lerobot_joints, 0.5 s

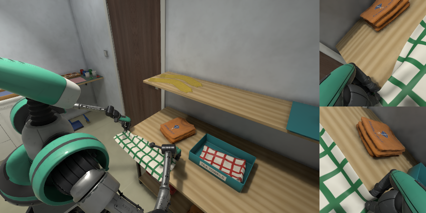R joints 24 48 -34 107 41 -59 17, 498 -206 37, -2 0 -100, 94 35 -2, 0, tips 15 37 126, 22 49 125, 5 53 127, -13 47 122, -28 49 109. L joints 54 66 -74 106 50 -42 31, 496 244 34, -2 0 -100, -94 34 2, 0, tips 17 -39 123, 22 -52 126, 4 -47 126, -13 -47 122, -28 -49 110. Torso joints 279. Base. Camera 7 -577 786, 63 59 -51, 68 -74 -1
{"right_j1.pos": 24.1, "right_j2.pos": 47.8, "right_j3.pos": -33.8, "right_j4.pos": 106.6, "right_j5.pos": 40.7, "right_j6.pos": -59.0, "right_j7.pos": 16.7, "right_grip.pos": 0, "right_thumb_x.pos": 15.3, "right_thumb_y.pos": 37.1, "right_thumb_z.pos": 125.7, "right_index_x.pos": 22.3, "right_index_y.pos": 49.3, "right_index_z.pos": 125.3, "right_middle_x.pos": 5.4, "right_middle_y.pos": 52.7, "right_middle_z.pos": 126.9, "right_ring_x.pos": -12.6, "right_ring_y.pos": 47.2, "right_ring_z.pos": 121.8, "right_little_x.pos": -27.6, "right_little_y.pos": 48.8, "right_little_z.pos": 109.2, "left_j1.pos": 54.5, "left_j2.pos": 65.7, "left_j3.pos": -73.8, "left_j4.pos": 105.8, "left_j5.pos": 50.4, "left_j6.pos": -41.7, "left_j7.pos": 31.0, "left_grip.pos": 0, "left_thumb_x.pos": 17.0, "left_thumb_y.pos": -39.1, "left_thumb_z.pos": 123.0, "left_index_x.pos": 22.2, "left_index_y.pos": -51.7, "left_index_z.pos": 126.1, "left_middle_x.pos": 3.8, "left_middle_y.pos": -47.3, "left_middle_z.pos": 126.2, "left_ring_x.pos": -12.6, "left_ring_y.pos": -46.9, "left_ring_z.pos": 121.8, "left_little_x.pos": -27.9, "left_little_y.pos": -48.8, "left_little_z.pos": 109.6, "t1.pos": 279.1, "forward.pos": 0.0, "left.pos": 0.0, "turn_left.pos": 0.0}

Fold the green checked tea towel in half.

{"right_j1.pos": 31.5, "right_j2.pos": 40.7, "right_j3.pos": -36.1, "right_j4.pos": 93.4, "right_j5.pos": 41.5, "right_j6.pos": -56.5, "right_j7.pos": 10.2, "right_grip.pos": 0, "right_thumb_x.pos": 18.0, "right_thumb_y.pos": 70.8, "right_thumb_z.pos": 110.7, "right_index_x.pos": 18.6, "right_index_y.pos": 31.6, "right_index_z.pos": 117.3, "right_middle_x.pos": 4.4, "right_middle_y.pos": 42.5, "right_middle_z.pos": 121.5, "right_ring_x.pos": -12.6, "right_ring_y.pos": 47.2, "right_ring_z.pos": 121.8, "right_little_x.pos": -27.5, "right_little_y.pos": 48.8, "right_little_z.pos": 109.2, "left_j1.pos": 56.7, "left_j2.pos": 57.2, "left_j3.pos": -73.4, "left_j4.pos": 92.4, "left_j5.pos": 55.1, "left_j6.pos": -39.9, "left_j7.pos": 23.2, "left_grip.pos": 0, "left_thumb_x.pos": 18.8, "left_thumb_y.pos": -63.1, "left_thumb_z.pos": 112.1, "left_index_x.pos": 18.8, "left_index_y.pos": -31.0, "left_index_z.pos": 116.7, "left_middle_x.pos": 5.1, "left_middle_y.pos": -38.2, "left_middle_z.pos": 121.0, "left_ring_x.pos": -12.5, "left_ring_y.pos": -47.4, "left_ring_z.pos": 121.8, "left_little_x.pos": -27.9, "left_little_y.pos": -48.8, "left_little_z.pos": 109.6, "t1.pos": 279.1, "forward.pos": 0.0, "left.pos": 0.0, "turn_left.pos": 0.0}
